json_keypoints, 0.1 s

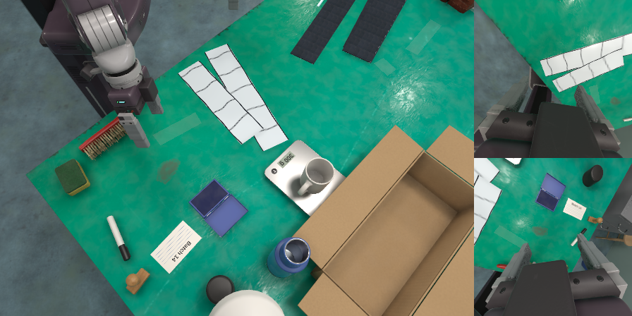R 229 -502 299, 15 -28 -95, -13 -96 26, 94. L 411 -48 271, 0 0 -100, 0 -100 0, 94. Camera 421 -848 908, 0 40 -92, 100 0 0
{"right": {"points": [210.9, -469.0, 412.6, 236.0, -447.7, 283.9, 221.1, -556.8, 313.4]}, "left": {"points": [411.4, -47.9, 391.2, 411.3, -104.7, 271.1, 411.3, 9.3, 271.3]}}

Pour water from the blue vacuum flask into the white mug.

{"right": {"points": [240.3, -485.8, 394.3, 282.5, -480.4, 268.5, 256.7, -584.6, 307.0]}, "left": {"points": [411.2, -47.9, 391.1, 411.2, -104.8, 271.1, 411.2, 9.2, 271.2]}}
